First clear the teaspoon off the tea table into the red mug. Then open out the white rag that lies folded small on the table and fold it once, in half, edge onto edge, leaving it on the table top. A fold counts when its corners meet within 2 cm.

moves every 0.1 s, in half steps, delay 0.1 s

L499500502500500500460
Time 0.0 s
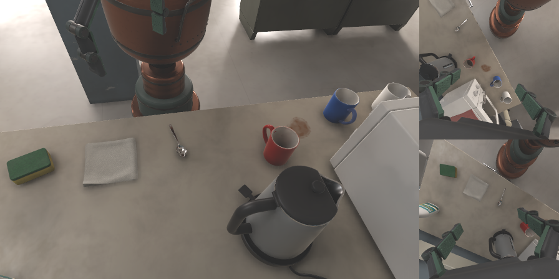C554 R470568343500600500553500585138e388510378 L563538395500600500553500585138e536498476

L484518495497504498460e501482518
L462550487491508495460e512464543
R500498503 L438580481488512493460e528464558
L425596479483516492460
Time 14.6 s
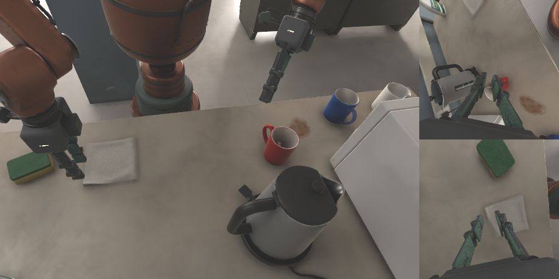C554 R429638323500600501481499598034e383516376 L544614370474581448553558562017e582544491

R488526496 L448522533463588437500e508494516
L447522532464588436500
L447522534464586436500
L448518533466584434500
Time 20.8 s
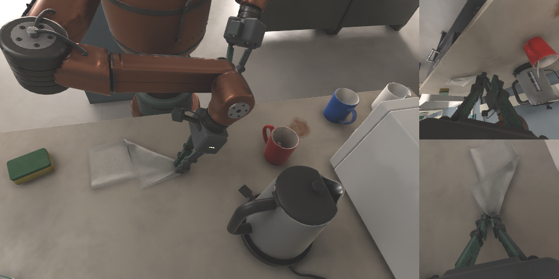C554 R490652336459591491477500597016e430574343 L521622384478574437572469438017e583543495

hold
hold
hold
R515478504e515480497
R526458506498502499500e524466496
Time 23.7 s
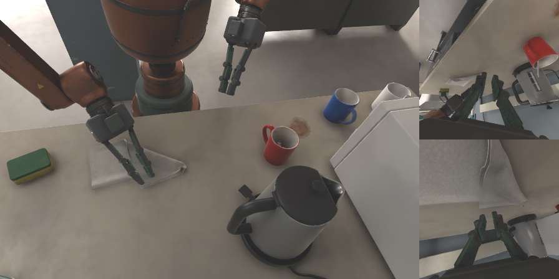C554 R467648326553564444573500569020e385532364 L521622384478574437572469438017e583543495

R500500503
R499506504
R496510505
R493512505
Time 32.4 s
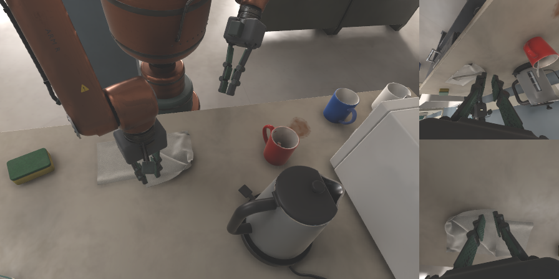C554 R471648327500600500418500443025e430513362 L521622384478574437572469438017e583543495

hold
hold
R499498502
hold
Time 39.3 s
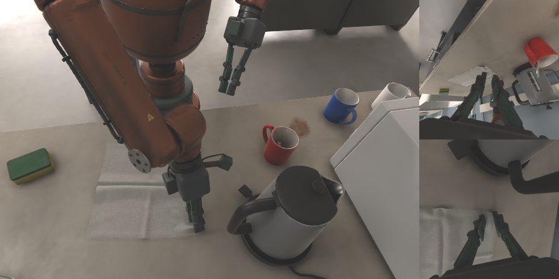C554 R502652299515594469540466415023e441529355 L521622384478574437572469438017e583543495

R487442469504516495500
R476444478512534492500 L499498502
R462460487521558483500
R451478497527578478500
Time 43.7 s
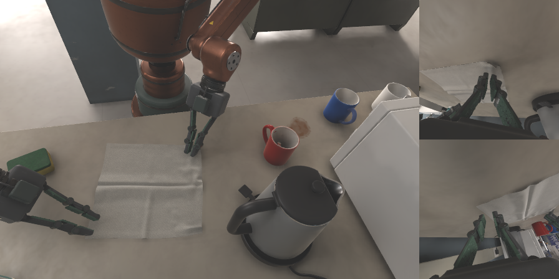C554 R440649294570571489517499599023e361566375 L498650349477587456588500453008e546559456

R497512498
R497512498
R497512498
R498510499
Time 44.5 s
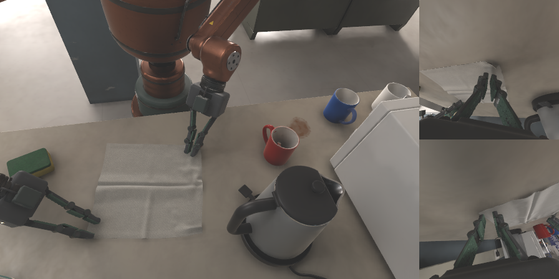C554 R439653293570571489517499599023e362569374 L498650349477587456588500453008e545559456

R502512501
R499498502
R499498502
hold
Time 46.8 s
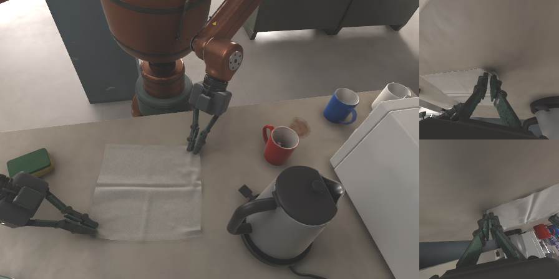C554 R439654293570571489517500599003e362570374 L500652353477587456588500453008e548559457

L512500520
L507500511
hold
hold
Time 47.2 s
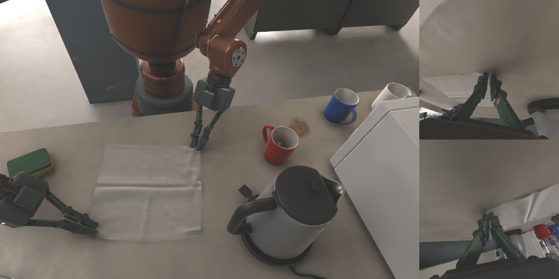C554 R439654293570571489517500599003e362570374 L502652356477587456588500453008e552558460

hold
L502500501
L500506500
L500510500
L499510502
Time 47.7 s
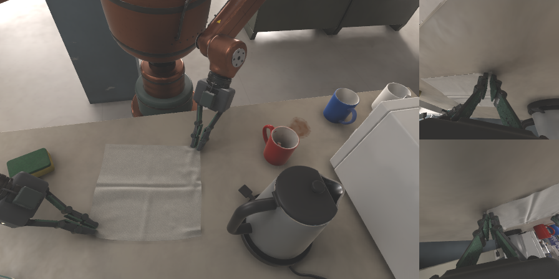C554 R439654293570571489517500599003e362570374 L502653356477587456588500453008e552559459

hold
L500504503
hold
hold
R498474509482478501500 L499506502
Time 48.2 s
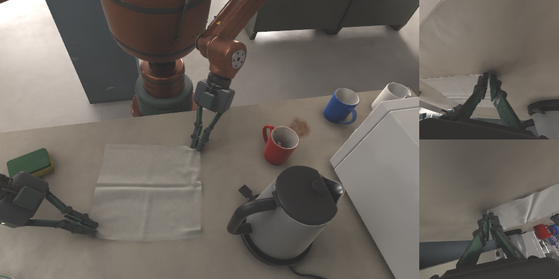C554 R439654293570571488517500599003e362570374 L502654356477587456588500453008e552559460

R499450517460456502500 L499508502
R498428529445440502500 L500508503
R496422537438432501500
R495422545435428502500
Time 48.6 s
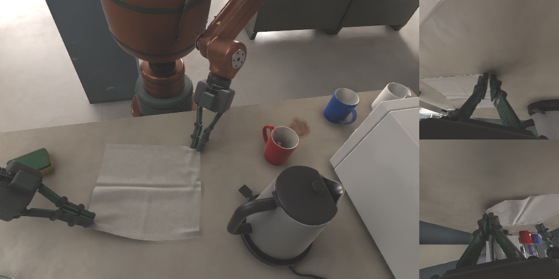C554 R438643297572568491485528595003e357569379 L502654356477586456588500453008e552559460

R494424552430426501500
R494432562430426498500
R494440572428424497500e464552561
R492452578428426497500e467562563
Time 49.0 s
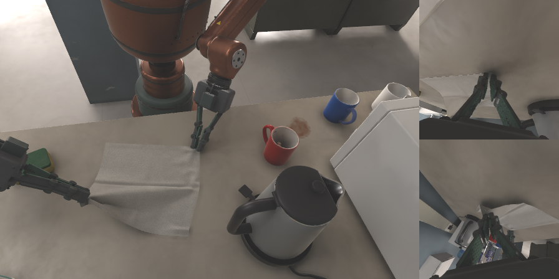C554 R437631308575565495449563558003e351572389 L502654356477586456588500453008e552559460

R492464581427426495500e473566563
R492478583425426494500
R494490585427426493500
R494504585425428491500
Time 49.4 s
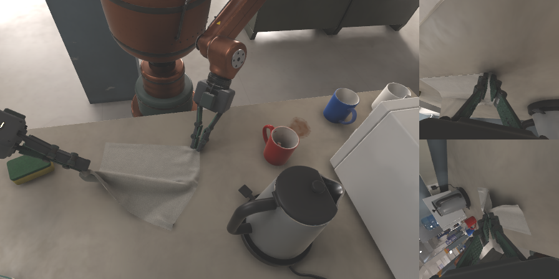C554 R436626320578563499437578505003e346580398 L502654356477586455588500453008e552559460

R492518583426430490500
R494532582425430489500
R493542576425430489500
R495556570423432487500
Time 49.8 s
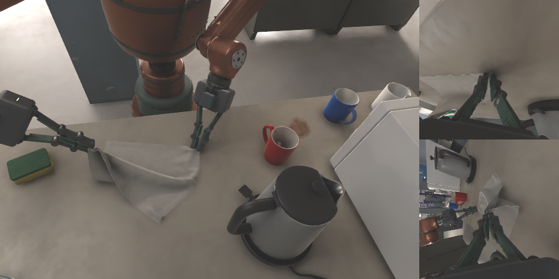C554 R434630337581559506456566438003e345596413 L502654356477586455588500453008e552559460

R496564563424432486500
R496572556426434484500
R497576546426438484500
R497576536430442485500
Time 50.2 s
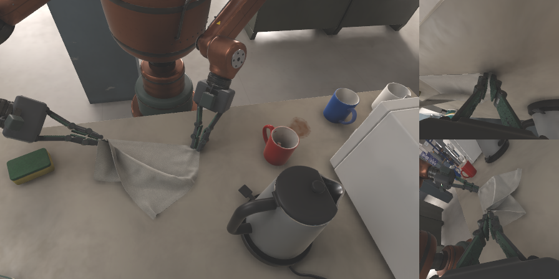C554 R433641346582556511489535407003e348607420 L502654356477586455588500453008e552559460

R497570526437450486500
R499548514459466490500
R499524507481484495495
hold
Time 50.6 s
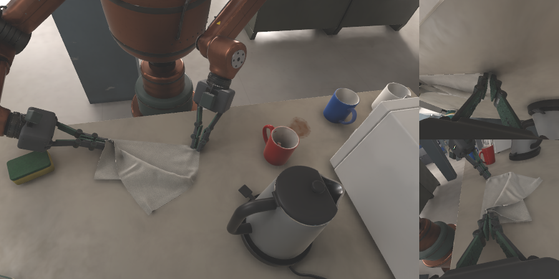C554 R432652351584553515517501401002e353618425 L502654356477586455588500453008e552559460

hold
hold
hold
hold
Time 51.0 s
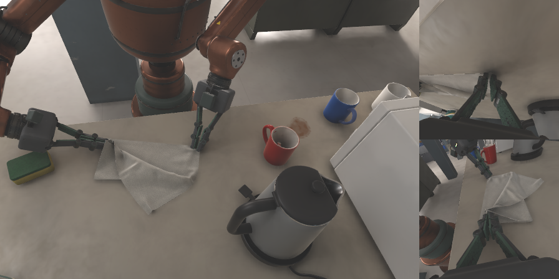C554 R432653351583553516518501402002e354618424 L502654356477586455588500453008e552559460

hold
hold
R501500498
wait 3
R500500500499500502514
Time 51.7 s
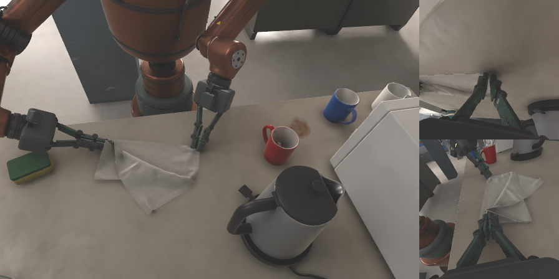C554 R432653351583553515518501402002e354618424 L502654356477586455588500453008e552559460

hold
hold
hold
hold
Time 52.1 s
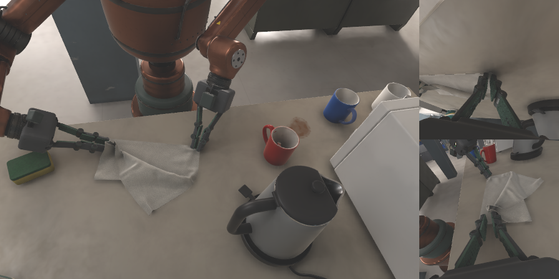C554 R432653351583554515518500402016e354618424 L502654356477586455588500453008e552559460

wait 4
R479494504500500500506
R457484506
R440460508
R445440505502500501500 L500504503
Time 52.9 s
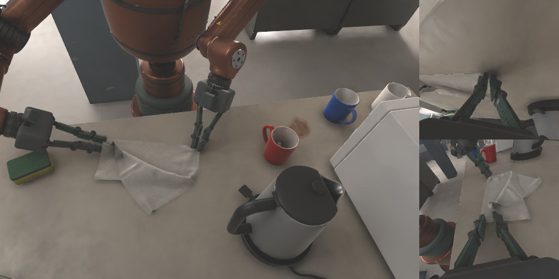C554 R428651351583554515518500402022e351615426 L502654356477586455588500453008e552559460

R481440485513502516500 L502484507e503480502
R524454463525506533500 L507458511e511460509
R563472440523514549500 L513438518
R586486428513524554500 L523432532
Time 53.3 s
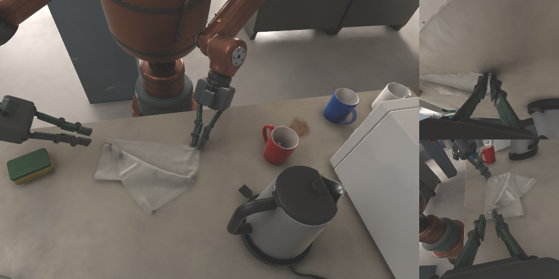C554 R426642348576562519515511402022e348603415 L503649357477587456588500453008e554554461

R595490422494532549500 L531436551
R599490421480538538500 L541440564
R599490418470544522500 L546442570e558442562
R599488418465546505500 L549442573e554440564
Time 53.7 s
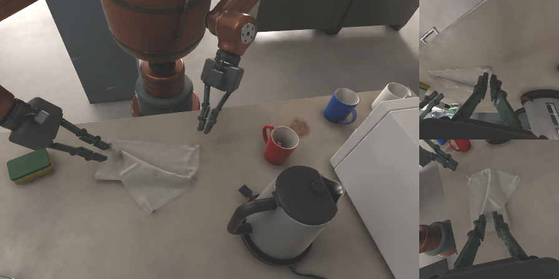C554 R440640335559580507495512401022e349594400 L507639365477587456589500453008e561546467

R599486418469546488500 L549444573
R599488421473544476500 L548444574
R589504427484540472500 L549444573
R576524440491532473500e542572490 L545448569
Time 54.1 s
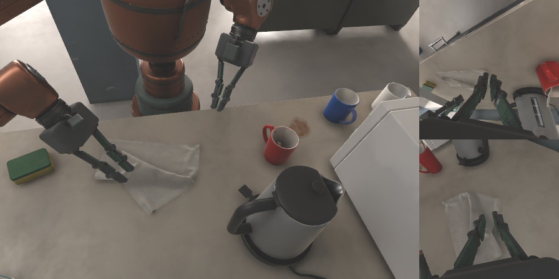C554 R458638321558578477468495405022e354595393 L516629377477586455589499454008e571536479

R556550455497524478500 L531464548
R542562467501516483500
R525550479
R513528490501504496500 L500500500
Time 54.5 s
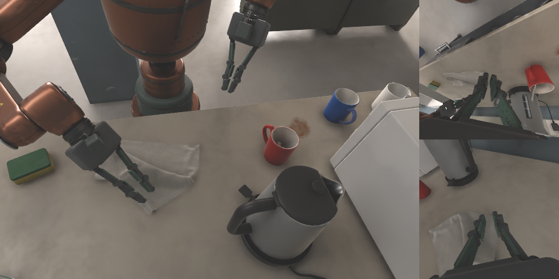C554 R470645312564569465453499412022e361606391 L522622387477586455588500453008e577531490

hold
hold
hold
hold
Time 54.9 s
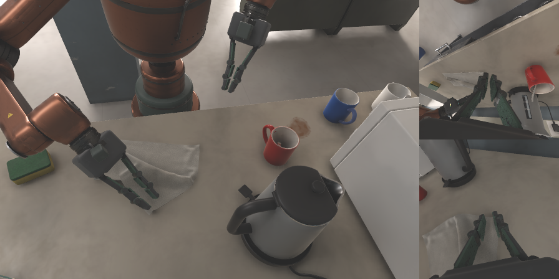C554 R471648310564567464451500413022e363609391 L522622387477587456588500453008e577531490

R499504502
R500508503
R500512503
R502512501 L502500501
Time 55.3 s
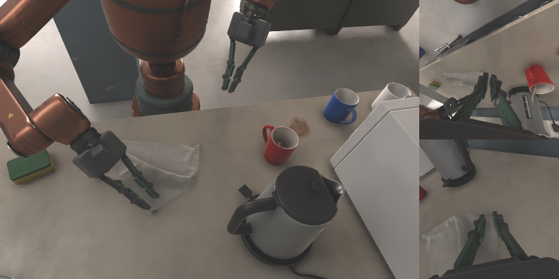C554 R471649310564567464451500413022e363609391 L522622387477587456588500453008e577531489

R500512500
R500512500
R499514502
R500514503
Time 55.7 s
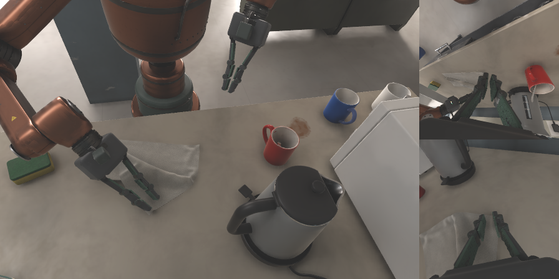C554 R471652310564567464451500413022e363610391 L522622387477587456588500453008e577531490

R502514501
R502512501
R500498500
R499498502
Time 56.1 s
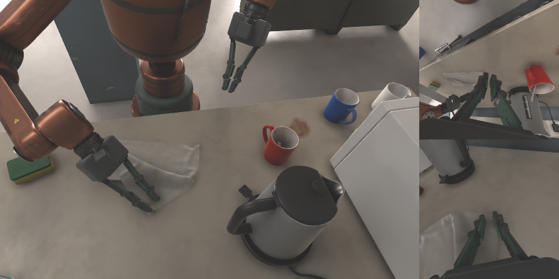C554 R471653310565567464451500413022e364611392 L522622387477587456588500453008e577531490

hold
hold
hold
hold
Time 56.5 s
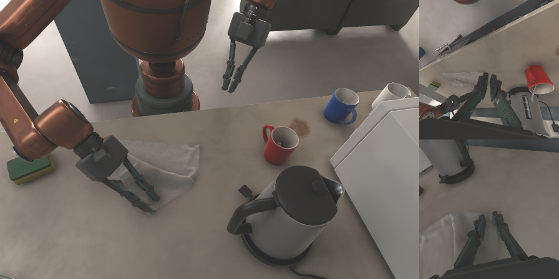C554 R471653310564567464451500413022e363611392 L522622387477587456588500453008e577531490

R500500500500500500478
R500502500
hold
hold
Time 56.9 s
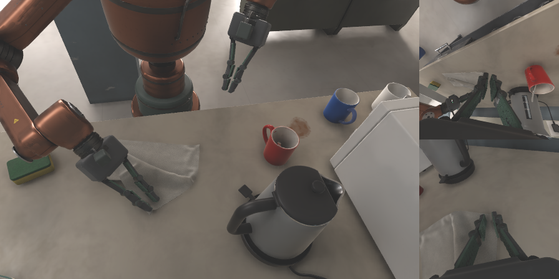C554 R471653310564567464451500413015e363611392 L522622387477587456588500453008e577531490

hold
hold
hold
hold
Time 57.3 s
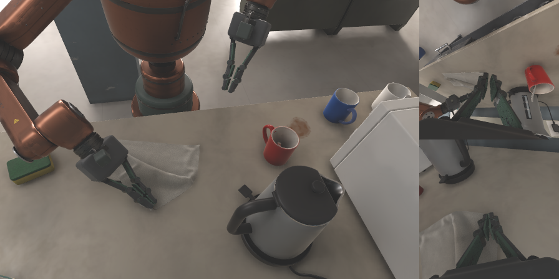C554 R471654310565567464451500413002e364611392 L522622387477587456588500453008e577531490

hold
hold
R504478511476474511500
R508456519454446522500
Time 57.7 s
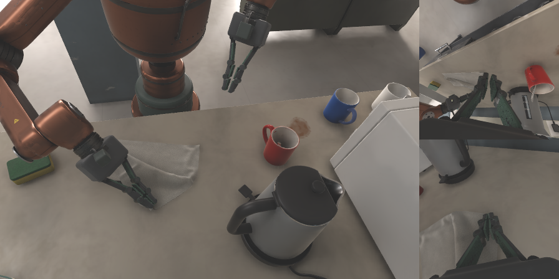C554 R471653311565567464452499412001e363611392 L522622387477587456588500453008e577531490

R513438528436426528500
R518438535434422532500
R522442543432422530500
R524448550431422529500
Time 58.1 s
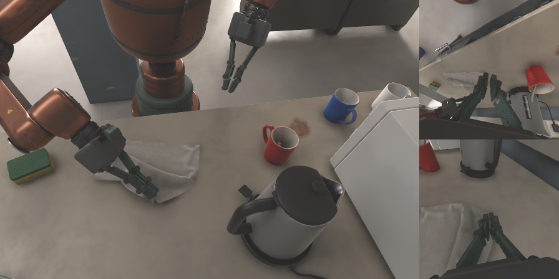C554 R473645315567566467489465407001e360604390 L522622387477587456588500453008e577531490

R526456557429422528500
R529462559428422527500
R533472565428422527500
R533482567429424525500
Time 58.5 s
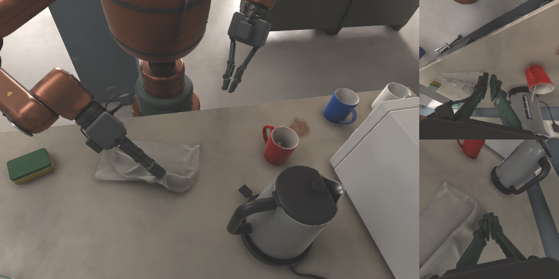C554 R478636324571565471538431438001e358598390 L522622387477587456588500453008e577531490

R533492567427424524500
R532502569428424522500
R532512566427424521500
R530520565425424520500
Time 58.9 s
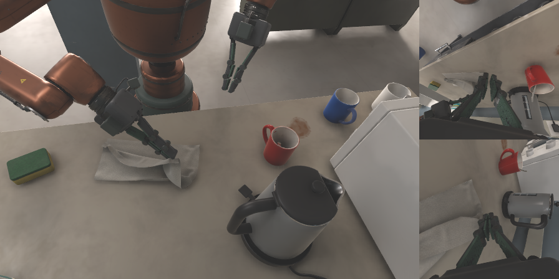C554 R484635338573564477566425505001e356595389 L522622387477587456588500453008e577531490

R528530561424424518500
R526536554427428518500
R519532541442444512500
R513524526460462509500
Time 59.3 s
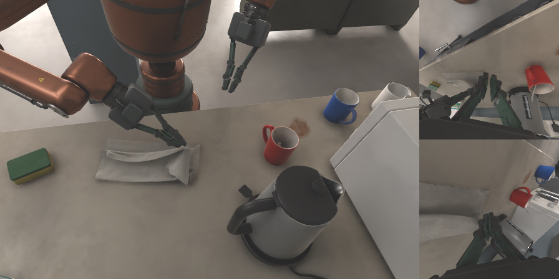C554 R489640348576563481557450565001e357594388 L522622387477587456588500453008e577531490

R508520516472474506500e502484488
R506516512476476504500e505444468
R506516512478478505500e513380436
R505516509478478505500e533338414
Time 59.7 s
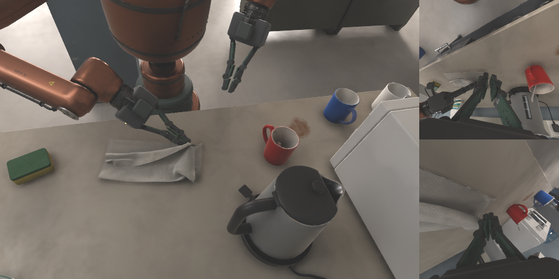C554 R491644351577562483546465582001e358585383 L522622387477587456588500453008e577531490

R507520513475476506500e558332408
R508532516462464506500e577362416
R509540520451452507500e571416437
R505536517457458506500e551460459
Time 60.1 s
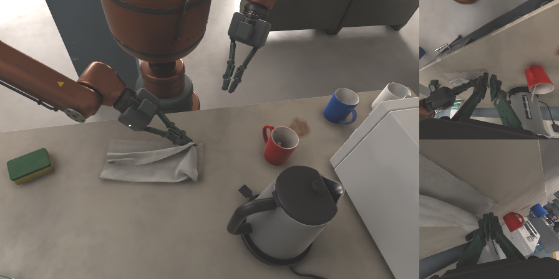C554 R492648353577562485534480592001e366563371 L522622387477587456588500453008e577531490

R501520508473476504500
R500506503490490503500
hold
hold
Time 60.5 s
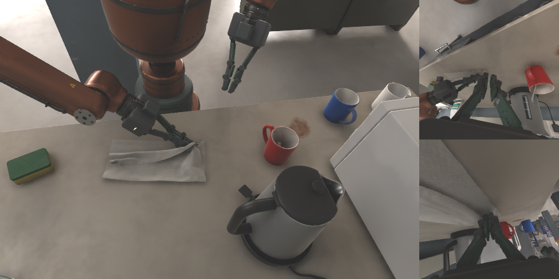C554 R492652355578561487516500599001e372558365 L522622387477587456588500453008e577531490

R500498500500500500515
hold
hold
hold
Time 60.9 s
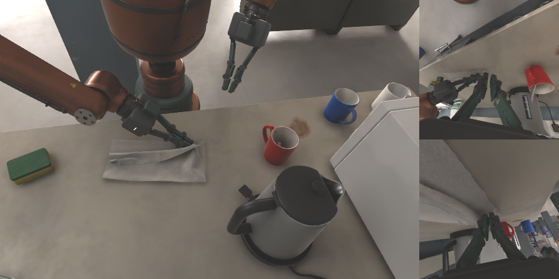C554 R492652355578561487516500599008e372558365 L522622387477587456588500453008e577531490

R502500501
hold
hold
hold
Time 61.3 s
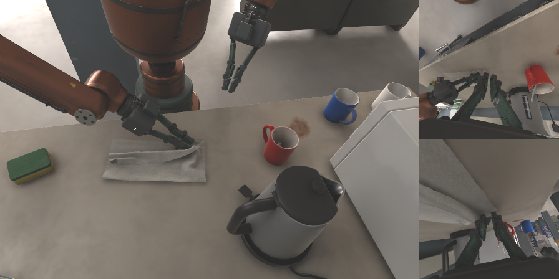C554 R492652355578561487516500599016e372558365 L522622387477587456588500453008e577531490

R498498503502504501500
R483492515509516505500e450544540
R463480524519534508500e419572573
R449456526538556507500e404582598
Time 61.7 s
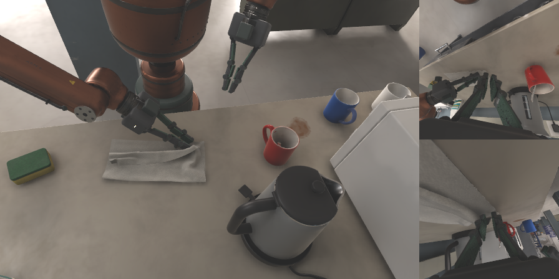C554 R490651357576564484524495597016e365564371 L522622387477587456588500453008e577531490

R445434518553574504500
R441436504566582501500e435578594
R435452492572582499500e454558576
R430474482576580494500e464538564
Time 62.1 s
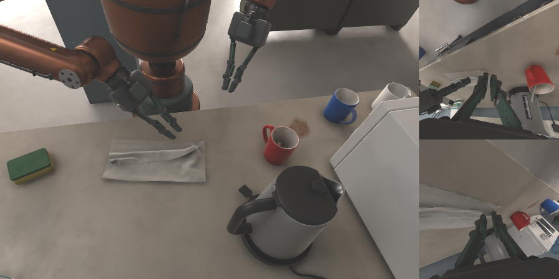C554 R481641359566571476560469574016e354575385 L522622387477587456588500453008e577531490

R425488476577580493500e469522555
R423494472577580490500e473542563
R423494472577578487500e479552565
R423494472577578484500
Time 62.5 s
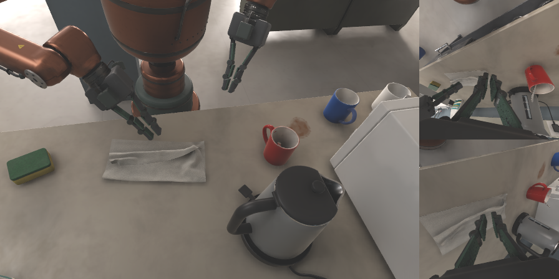C554 R467639354559579482581443515016e348581396 L522622387477587456588500453008e577531490

R421496470577578484500
R423496469575578483500e486524550
R423494469575578480500e488524550
R423492469575578480500e494544552
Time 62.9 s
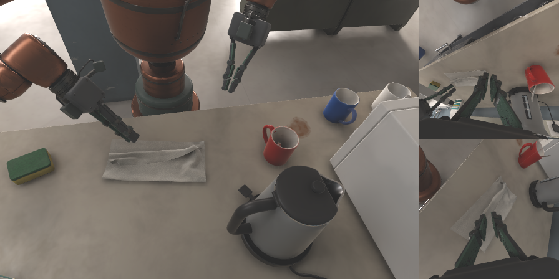C554 R453638349560579491566444450016e344588406 L522622387477587456588500453008e577531490

R420494469573578479500e498544550
R423496469573578476500
R421500470571576475500
R424514470563566476500
